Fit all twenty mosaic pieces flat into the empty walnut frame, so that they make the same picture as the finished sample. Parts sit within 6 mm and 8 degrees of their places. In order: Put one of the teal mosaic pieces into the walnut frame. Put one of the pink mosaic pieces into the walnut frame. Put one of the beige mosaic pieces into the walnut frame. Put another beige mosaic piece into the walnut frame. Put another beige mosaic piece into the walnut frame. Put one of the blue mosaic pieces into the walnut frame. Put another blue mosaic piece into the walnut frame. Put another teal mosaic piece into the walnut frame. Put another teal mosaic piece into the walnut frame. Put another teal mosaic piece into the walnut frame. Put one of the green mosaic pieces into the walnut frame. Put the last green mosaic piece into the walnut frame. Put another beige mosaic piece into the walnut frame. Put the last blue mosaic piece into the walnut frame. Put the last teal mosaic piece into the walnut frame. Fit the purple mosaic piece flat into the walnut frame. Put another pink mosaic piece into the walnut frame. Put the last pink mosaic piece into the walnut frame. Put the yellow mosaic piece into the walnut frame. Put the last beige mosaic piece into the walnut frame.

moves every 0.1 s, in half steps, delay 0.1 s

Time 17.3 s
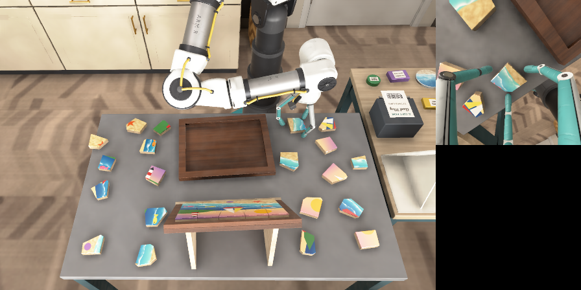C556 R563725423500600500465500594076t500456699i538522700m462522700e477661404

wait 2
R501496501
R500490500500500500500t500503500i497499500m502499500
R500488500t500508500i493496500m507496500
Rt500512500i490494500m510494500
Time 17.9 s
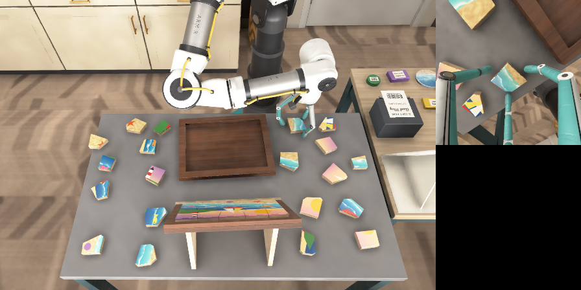C556 R563725423500600500465500594069t500459699i536521699m465520699e477660404

Rt500511500i490494500m509495500
Rt500504499i494497499m505497499
Rt500501500i499499500m501499500
Rt500503499i497498499m504498499
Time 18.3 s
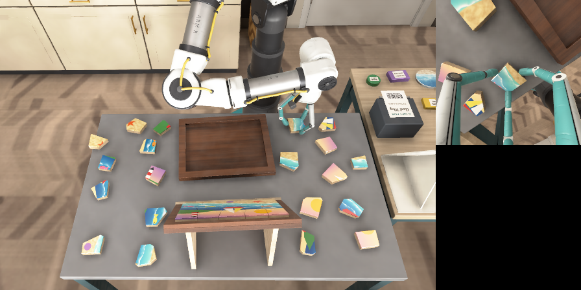C556 R563724423500600500465500594052t500468699i528516699m472516699e477660404

Rt500508499i491495498m509495498
Rt500511498i485492497m514492497
Rt500511498i485492497m514492497
Rt500510498
Ri487493496
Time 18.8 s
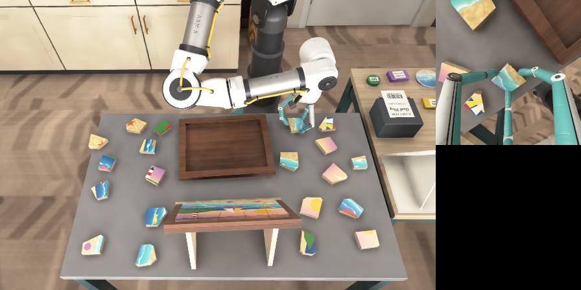C556 R563724423500600500465500594048t500470699i526515699m473515699e477660404

Rt500509498i488493497m513493497
Rt500508498i488494497m512493497
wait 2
R502488504m513493497
R500478503
R496464502500502500500
